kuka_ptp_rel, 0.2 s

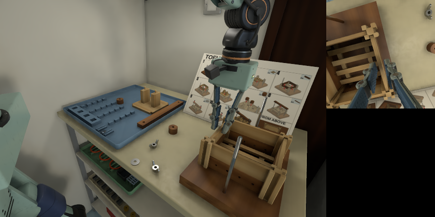R joints 6 43 -10 86 9 52 -40, 578 -124 127, 0 0 -100, -36 93 0, 20. Torso joints 405. Base. Camera 232 -384 382, 45 77 -46, 87 -49 2

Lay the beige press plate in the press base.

PTP_REL {A1 -2.28, A2 -2.53, A3 -0.19, A4 0.25, A5 -0.60, A6 2.38, A7 2.47}
GRIP(60.0)
